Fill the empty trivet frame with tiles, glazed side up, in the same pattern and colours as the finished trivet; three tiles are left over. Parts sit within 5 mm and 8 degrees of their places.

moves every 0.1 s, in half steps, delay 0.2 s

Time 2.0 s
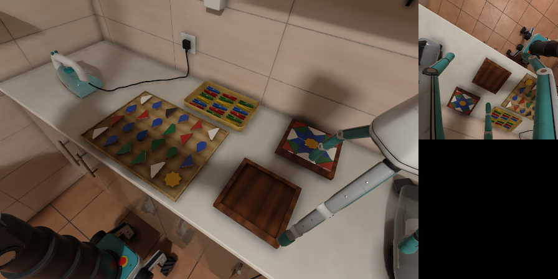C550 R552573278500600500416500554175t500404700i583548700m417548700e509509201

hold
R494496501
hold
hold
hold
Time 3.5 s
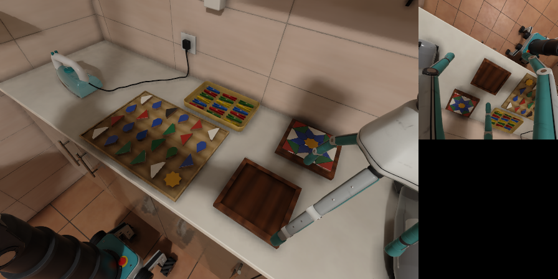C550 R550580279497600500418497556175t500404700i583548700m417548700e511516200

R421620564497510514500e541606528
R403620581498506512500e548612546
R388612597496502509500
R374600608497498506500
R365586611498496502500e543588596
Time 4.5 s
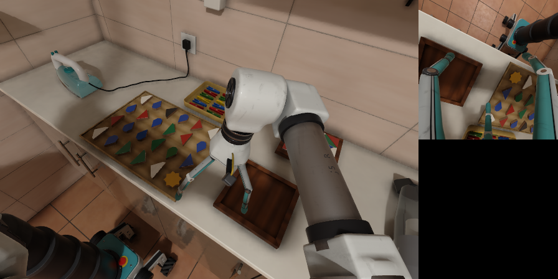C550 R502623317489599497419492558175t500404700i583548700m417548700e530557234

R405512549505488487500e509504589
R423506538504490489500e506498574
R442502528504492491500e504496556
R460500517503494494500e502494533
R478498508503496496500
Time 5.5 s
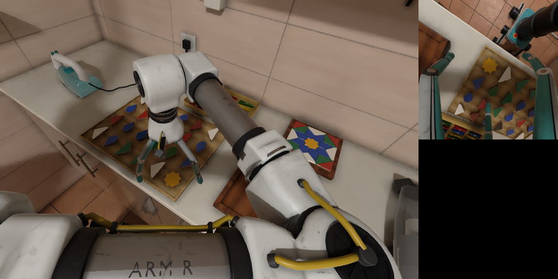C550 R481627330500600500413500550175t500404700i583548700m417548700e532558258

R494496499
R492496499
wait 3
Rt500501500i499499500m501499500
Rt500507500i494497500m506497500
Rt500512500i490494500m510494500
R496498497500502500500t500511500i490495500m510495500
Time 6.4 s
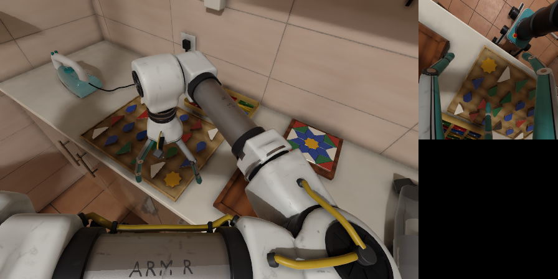C550 R480626330500600500413500550170t500409700i579546700m421546700e532558258

R496500497t500511500i491495500m509495500
R496502497t500511500i490495500m510495500
R496512499t500511500i491494500m509494500
R496524499500502498500t500511500i491494500m509494500
R496536497t500511500i491494500m509494500
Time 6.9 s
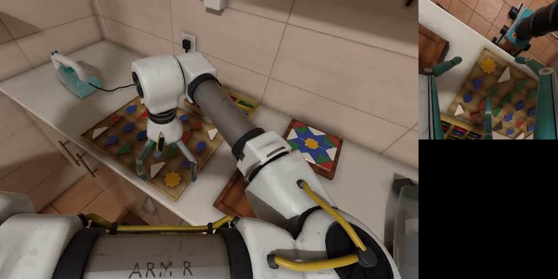C550 R480627329500600500414500550136t500426700i564537700m436537700e532559258

R496542497t500511500i490495500m510495500
R496544497t500511500i490495500m510495500
R496542499t500511500i490495500m510495500
R496534499t500511500i490494500m510494500
R498524500t500511500i490494500m510494500
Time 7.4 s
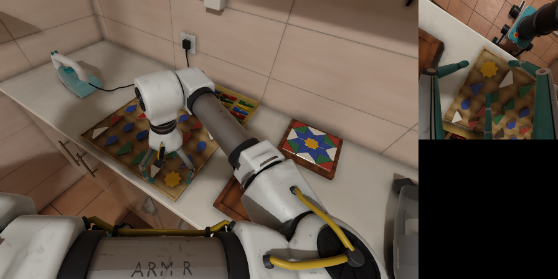C550 R480636329500600500414500551101t500444700i550529700m450529700e531562257

R498512500t500512500i490494500m510494500
Rt500512500i490494500m510494500
Rt500505499i494496499m506496499
Rt500519496i476486495m524486495
Rt500501500i498499500m502499500
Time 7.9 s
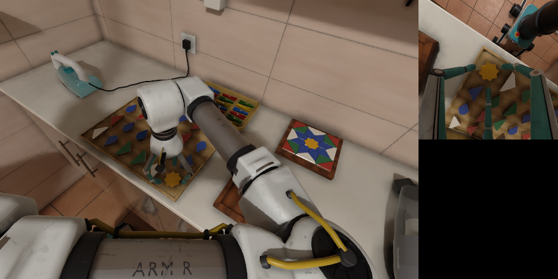C550 R480640329500600500414500551067t500461700i535520700m465520700e531564257

R496500499t500510499i488493498m512493498
R498508500500502502500t500492502i510506502m490506502
R498518500t500495501
R498524500
R498522500t500503501i497498501m503498501
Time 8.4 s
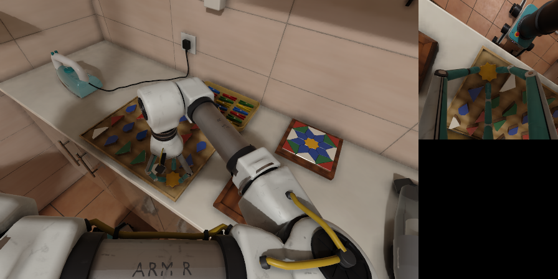C550 R480641329500600500414500552055t500465699i529517699m471517699e531564257

R496518501t500505500i496498500m504498500
R496514499t500506500i496498500m504498500
R496508499t500506500i496497500m504497500
R498502500t500506500
Rt500501500i500500501m504498500
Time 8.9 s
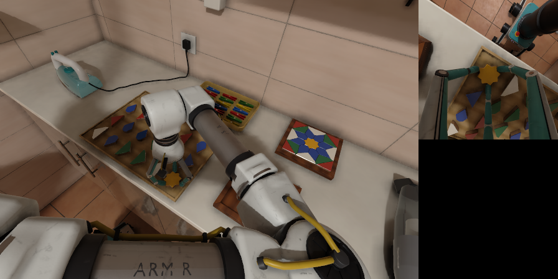C550 R480646329499600500414499552048t500470700i527515700m473515700e530566257

Rt500504499i495497499m504498499
Rt500506498i492495498m507497498
hold
Rt500507498i491494497m507497498
R498490500t500506499i491495498
R498474500500502498500i492495498
R504456499
R517446495
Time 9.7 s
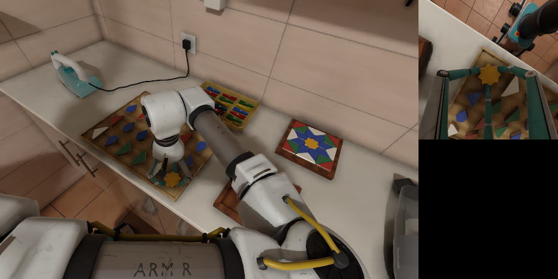C550 R480645329500600500415500552045t500472699i526516700m475514699e530566256

R538446491500498500500
R563452488
R587464484500496500500e503458429
R603474481500496500500i492494498m507498499
R614484479500496500500
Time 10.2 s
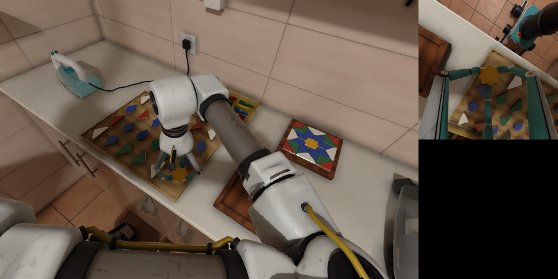C550 R493634327500600501414500551045t500472699i526516700m475514699e531559249

R617492475500496500500
R619496476500496500500
R619498476500496498500
R619500476500496498500
R619504476500496498500
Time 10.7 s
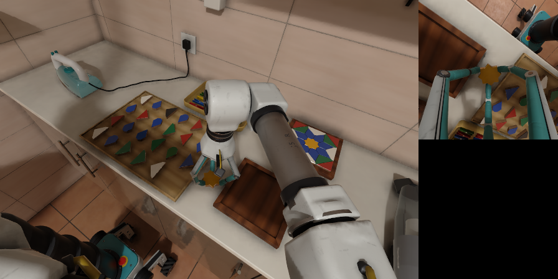C550 R519633322499600500412499548045t500472699i527515700m476514699e530554235

R615510475500496498500
R606516477500496498500
R589518480500496498500
R570520485
R549518489500498498500
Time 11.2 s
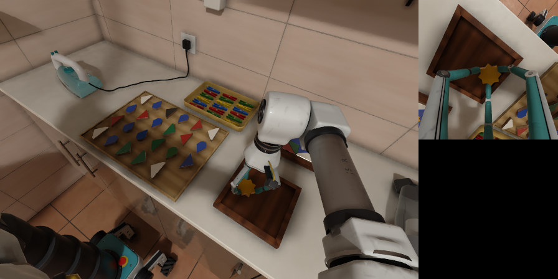C550 R541636318499600501411499546045t500472699i527515700m476514699e529553230

R530516493
R513508496t500505499m507499499
R504502499
R498498500
hold
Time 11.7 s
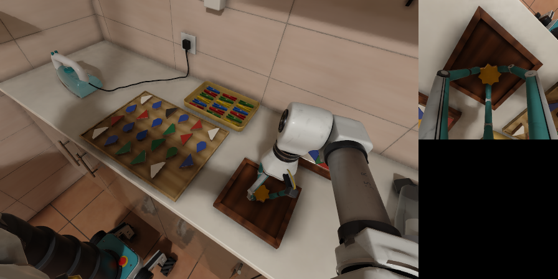C550 R549639316500600501411499545045t500472699i527515700m476515700e529553230

hold
R498504500
R500510498
R500514498500498500500
R498514500
R498512500i490495497
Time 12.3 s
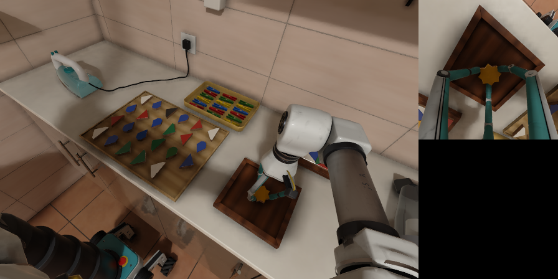C550 R549641316500600501411499545045t500472699i527515700m476515700e529554230

R496510499
hold
R496502499
hold
hold
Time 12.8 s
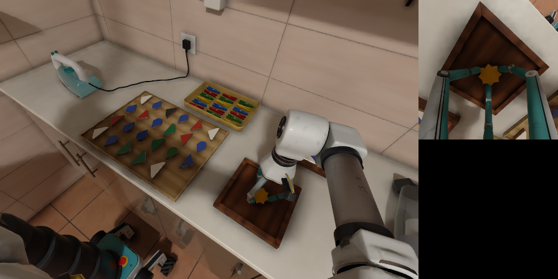C550 R549644316500600501410499544045t500473699i527516699m476515700e529554230

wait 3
R498496500
hold
hold
R498496500t500502500i495497499m503499499
R498494500t500501500i500500501m501500500
Rt500499500i501500500m499501500
R496492499t500498500i501501500m498501500
R496488499t500497500i501501499m498501500
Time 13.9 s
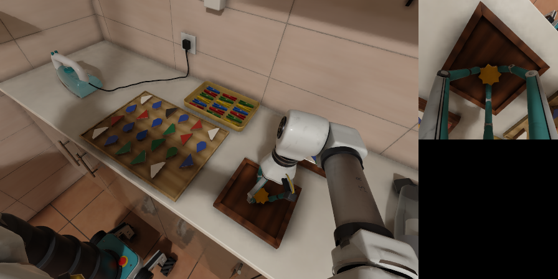C550 R550644316500600501410499544047t500472700i528517700m476515700e529554230

R496484499t500497500i502501500m497502500
R498482500t500493500i505502500m495503500
R498482500i503501500m495502500
R498486500i501500500
hold
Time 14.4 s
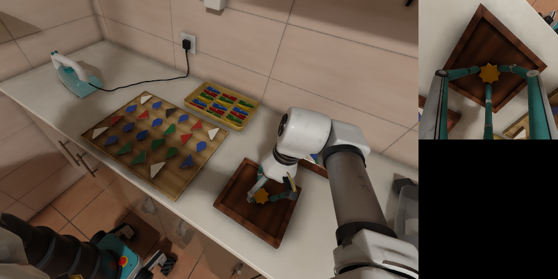C550 R550641316500600501410499544057t500466700i532518700m471518700e529554230

hold
hold
R496484499
R494470501t500503500i497499500m503498500
R484464509t500505500i495498500m504497500
R471466523t500505500i495498500m504497500
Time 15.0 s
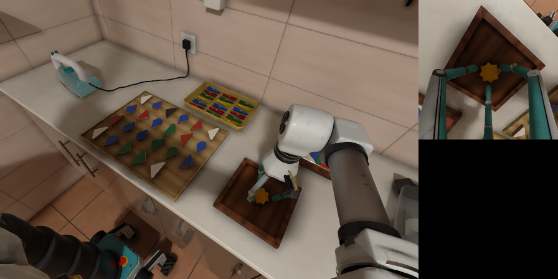C550 R550639316500600501410499544060t500464700i532518700m469519700e529553230

R454474540t500505500i495497500m505497500e508500532
R437480555498502500500t500501500i499499500m502499500e510504543
R419486572t500506499i493496498m507496498e513506561
R407488582t500502500i498499500m502499500e511518569
R400492589500502500500t500503499i496497499m504498499e509522579
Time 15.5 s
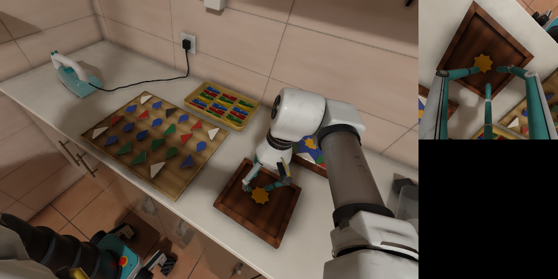C550 R540633325500600500411500545045t500471699i525514699m475514699e531553237

R398496588t500500501i501501501m499501501e506524587
R400496589e503520592
R400496589500502500500e498520595
R400496589i501500500e493520599
R400498589e489518602
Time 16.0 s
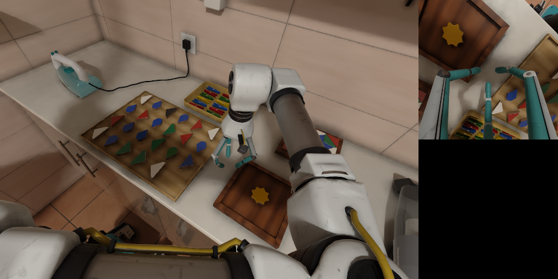C550 R518632345500600500411500546041t500473700i523514699m477513700e532558257

R400502589500502500500
R400508587
R405516582502502500500
R415522573502502500500
R432526558
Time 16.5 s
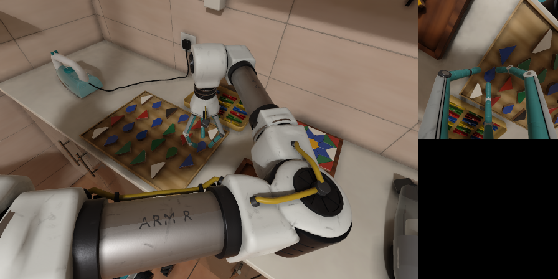C550 R499634362500600499412500547041t500473700i523513699m477514700e528562281

R447524543
R466520528
R479514516
R489508506
hold
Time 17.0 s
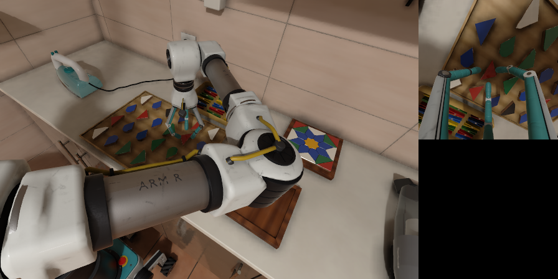C550 R486639374500600500412500548041t500473700i523513699m477514700e523566293

hold
hold
R498508500
R498518500
R496526499500502500500
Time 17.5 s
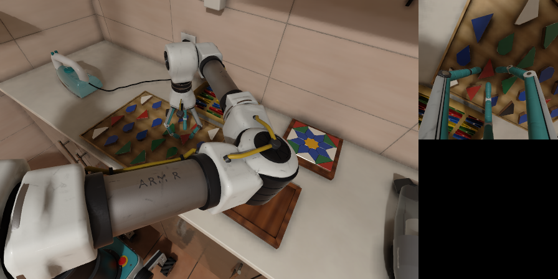C550 R486640374500600500412500548041t500473700i523513699m477514700e522567293

R496524499t500504499i498499500m502498500
R496520499t500506499i496498500m504497500
R498514500t500506500m504497500
Rt500504500i496498500m505498500
Rt500504500i496498500m505498500
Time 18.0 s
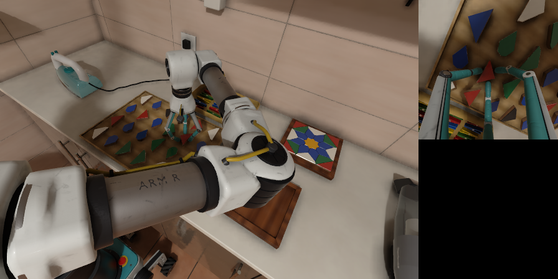C550 R486646374500600500413500549032t500479699i520512699m480511700e522569293

Rt500505500i496498500m504498500
Rt500501500i499499500m501499500
Rt500505499i494496498m506496498
R498496500t500505498i493495497m508495497
R498482498t500507498i492495497m509495497
R500464498
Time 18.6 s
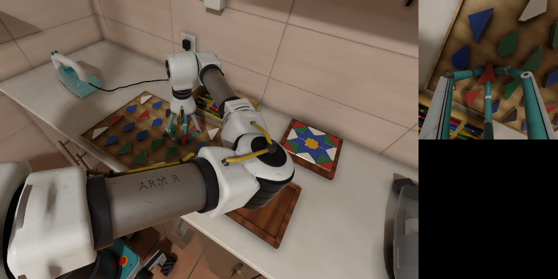C550 R486646374500600500413499549027t500481700i518511699m484510700e522569293

R512450492500506498500m508495498
R528444483500514498500
R553450469500524500500
R576458455500534500500
R596470443500542500500e532474419
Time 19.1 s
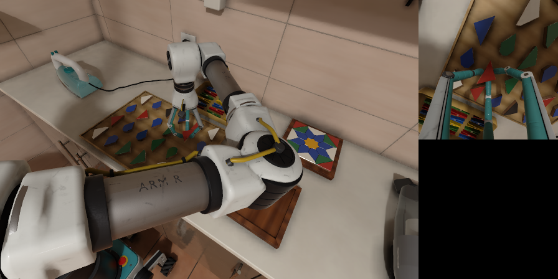C550 R491637371500600501416500555026t500481700i518511699m484510700e524565289

R610478435498548500500
R617488433498552500500
R617494431498552500500
R617500431500552500500
R617502431500552500500
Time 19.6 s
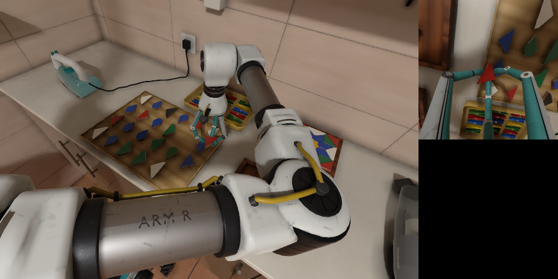C550 R517633357500600500444500583026t500481700i518511699m484510700e530561271

R610508435500550498500
R599512441500544498500
R578516454500536498500
R560514463500528498500
R535514476500518498500
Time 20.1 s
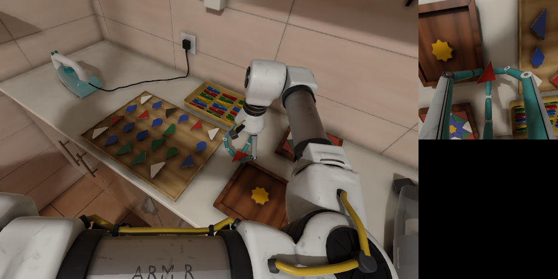C550 R540636344500600500475500597026t500481700i518511699m484510700e532559256

R519508485500510498500
R507504493
hold
hold
hold
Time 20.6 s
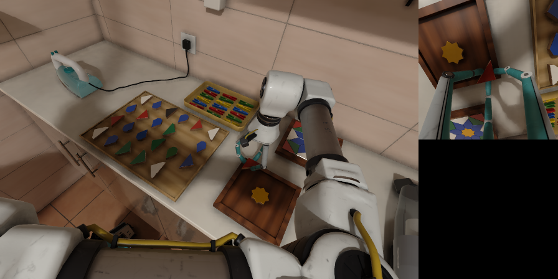C550 R544638341501600501481500598026t500481700i518511699m484510700e532559253

R496504499
R496510499
R496514499
R498514500i493495498m507494497
R498512500500502502500
R496510499
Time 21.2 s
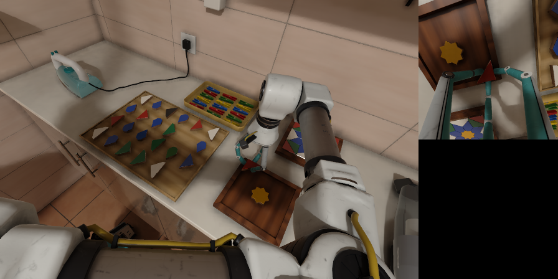C550 R544641341501600500481500598026t500481700i518510699m484509700e532560253

R496506501500500500500
R496502501
hold
hold
Rt500505499i495496499m505496498
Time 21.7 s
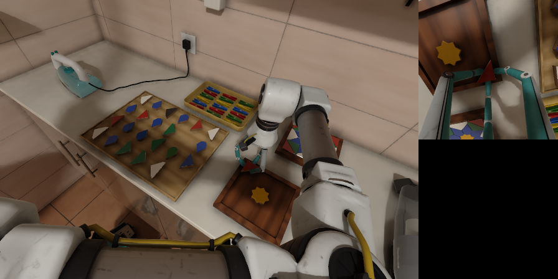C550 R544642341500600500481500598026t500481700i518510699m484509700e531561253

R496496499t500502500i498499500m502499500
R496494499t500499500i501500500m499500500
R498492500t500499500i501501500m499501500
R498480500t500498500i502501500m498501500
R496468499t500501500i499500500m501500500
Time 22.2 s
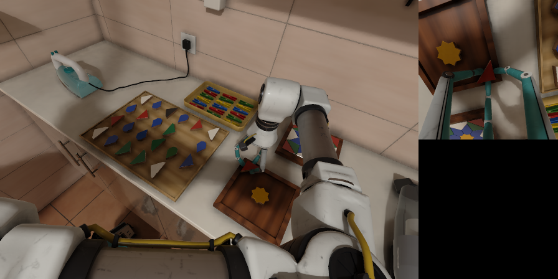C550 R544642341500600500481500598030t500479700i519511700m482510700e531561253

R485460503500492500500t500498500i502501500m498501500
R470462509500482500500t500494500i505503500m495503500
R450468519500470500500i504502500
R432474528500458500500e501492525
R416480537500446500500
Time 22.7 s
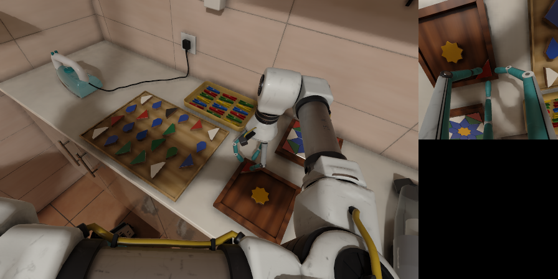C550 R539635344500600501470499595041t500473700i523514700m477513700e532559254

R403486541498438500500
R396492543500434500500
R392498543500432500500
R394498543500432500500
R394498541500432500500
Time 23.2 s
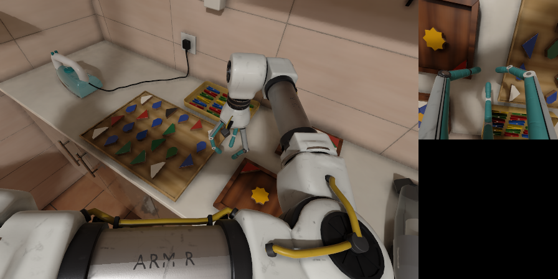C550 R520633352500600501433500574041t500473700i523514700m477513700e531560263

R394496543500432502500
R394496543500432502500
R394496543500432500500
R396498543500432500500
R396498541500432500500e478502573
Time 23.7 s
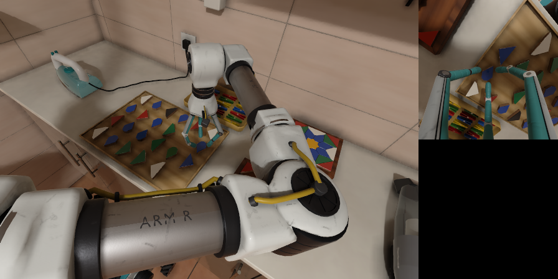C550 R497633361500600500405500531041t500473700i523514700m477513700e528562278

R396498541500432500500
R394496541500432500500
R392496543500432500500
R394496543500432500500
R394498541500432500500
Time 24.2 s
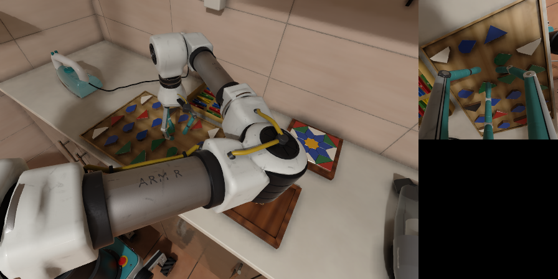C550 R472633371500600500403500474041t500473700i523514700m477513700e522563296

R394498541500432500500
R394498541502432500500
R394498541502432500500
R394500541502432500500
R394498543500432500500
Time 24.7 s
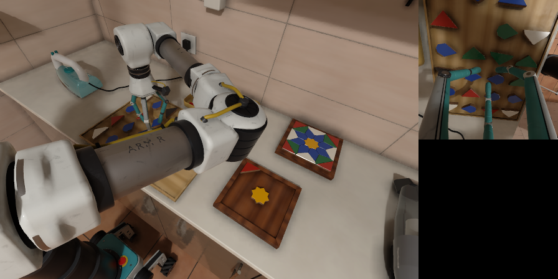C550 R450633380500600500429500429041t500473700i523514700m477513700e511563314

R394498543500432500500
R394502543500432500500
R396506541500434500500
R403514539502438500500
R412520534502444500500
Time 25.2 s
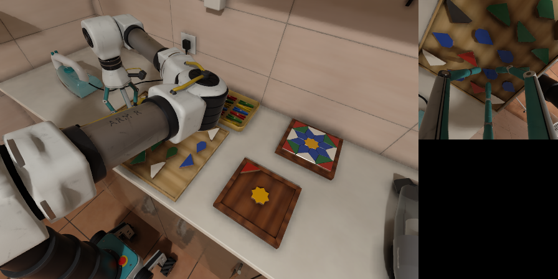C550 R429633389500600499469499405041t500473700i523514700m477513700e495562330

R428526527502454502500
R445526520500466502500
R465522512500478500500
R478518506502486500500
R487510502
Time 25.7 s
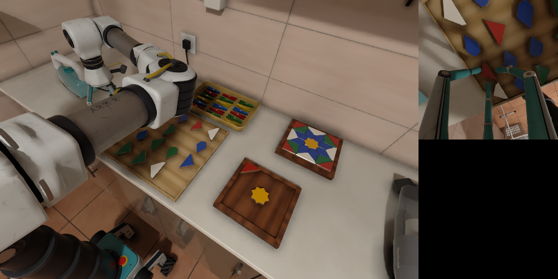C550 R414639395500600499503499400041t500473700i523514700m477513700e482564338

hold
hold
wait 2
R498508500
R498518500
R500524500
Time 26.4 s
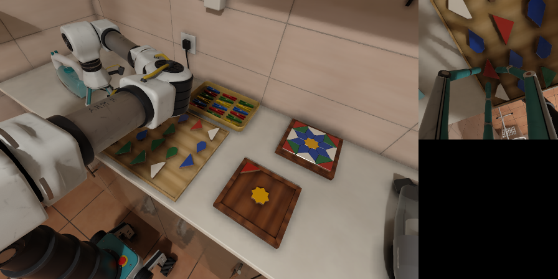C550 R413640395499600500505500400041t500473700i523514700m477513700e482565338

R498524500t500504500i497498500m503498500
R498520500t500507500i495497500m505497500
R498516500
Rt500507500i495497500m505497500
Rt500507500i495497500m505497500
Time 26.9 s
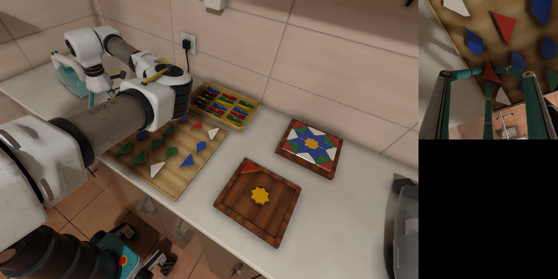C550 R414645395500600500505500400031t500479700i519511700m481511700e481567338

Rt500507500i499499500m501499500
Rt500504498i495497498m506497498
Rt500506497i491495497m509495497
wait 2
Ri492495497m508496497
R498500498
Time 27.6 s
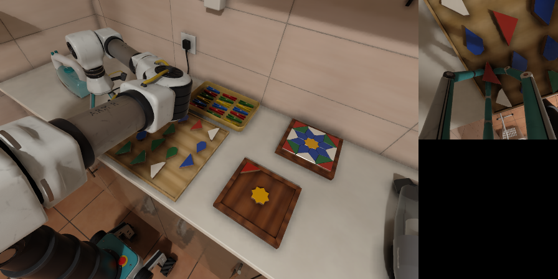C550 R414646395500600500505500400026t500483700i518511700m483510700e481567337

hold
hold
R496482499
R498466498500498500500
R508450489500496500500
R525446478500494500500
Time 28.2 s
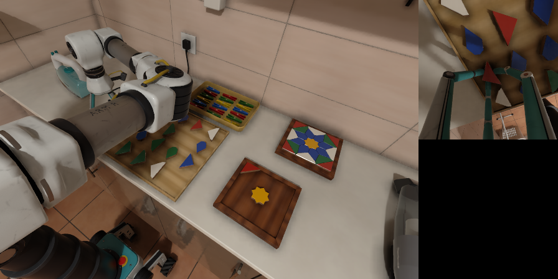C550 R414644395500600500505500400026t500483700i518510700m483510700e482566338

R546448462500492500500
R567456448498488500500
R584470431498486500500
R596480423498482500500
R604490416498482500500
